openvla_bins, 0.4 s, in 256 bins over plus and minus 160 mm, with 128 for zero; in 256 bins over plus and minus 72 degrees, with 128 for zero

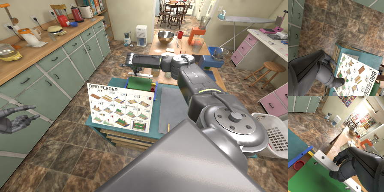R -60 -178 768, 4 62 78, 21 -77 60, 19, tips 12 22 104, 20 53 105, 5 54 105, -9 36 47, -18 35 42. L -424 63 369, 60 -30 74, 32 -76 -57, 25, tips 13 -13 105, 13 -66 106, 6 -37 62, -8 -34 56, -18 -33 50. Base. Head -35 52. Camera 686, 0 -61 -79

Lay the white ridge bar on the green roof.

128 130 129 130 128 127 13 128 128 128 128 128 128 128 128 128 128 128 128 128 128 128 128 128 128 128 128 128 80 128 128 128 128 128 128 128 128 128 128 128 128 128 128 128 128 128 128 128 128
